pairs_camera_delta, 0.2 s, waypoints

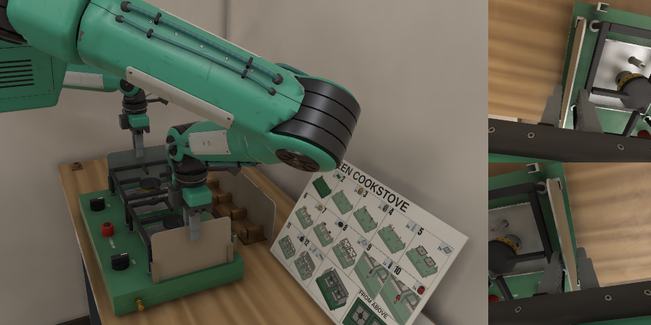R -110 148 980, -3 91 42, 44 39 -81, 20. L -307 -33 1339, -3 91 42, 44 39 -81, 20. Base. Camera 717, 3 -91 -42

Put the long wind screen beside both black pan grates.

R: position x=+2 y=-20 z=-9 | L: position x=+2 y=-28 z=-13 rotation rx=+0.0 ry=+0.0 rz=+0.1 | base forward=+1 left=+0 turn_left=+0.0
